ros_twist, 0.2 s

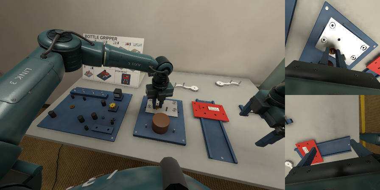R 400 -309 937, 0 0 -100, -100 0 0, 110. L 489 24 875, 0 0 -100, 36 -93 0, 21. Base. Head 12 42. Camera 111 17 1279, 73 15 -67, 21 -98 0

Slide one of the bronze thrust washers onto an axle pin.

right_twist: {linear: {x: 0.000, y: 0.000, z: 0.000}, angular: {x: 0.00, y: 0.00, z: 0.00}}
right_gripper: {position: 0.110}
left_twist: {linear: {x: -0.001, y: -0.001, z: -0.045}, angular: {x: 0.00, y: 0.00, z: 0.00}}
left_gripper: {position: 0.000}
cmd_vel: {linear: {x: 0.000, y: 0.000}, angular: {z: 0.00}}
head: {pan: 0.00, tilt: 0.00}
